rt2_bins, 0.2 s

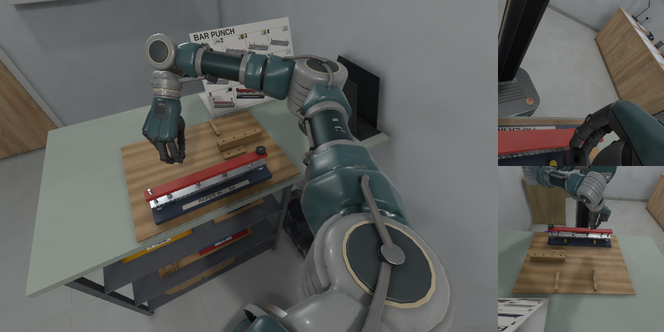R 493 -228 950, 0 0 -100, -54 84 0, 21, tips 16 26 124, 24 62 126, 6 62 125, -10 43 56, -22 41 51. Base. Camera 105 -62 1350, 43 -48 -76, -75 -67 0

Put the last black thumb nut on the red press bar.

0 127 151 129 128 129 179 239 127 129 127 128 128 128 128 128 128 128 128 128 128 128 128 128 128 128
